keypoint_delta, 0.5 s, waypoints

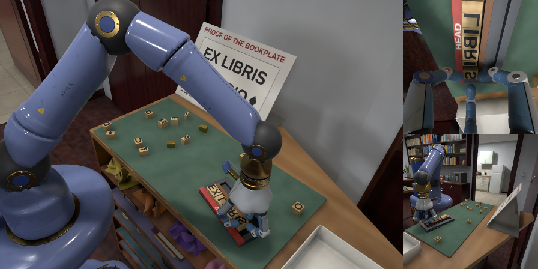R 124 599 415, 0 100 -3, 100 0 5, 23, tips 0 -23 133, 19 11 133, -11 7 130. Base. Camera 642, 2 62 78, 100 -4 0

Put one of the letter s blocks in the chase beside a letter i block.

R497508502515501500484501498t500505497i496493496m500500500 B500500500
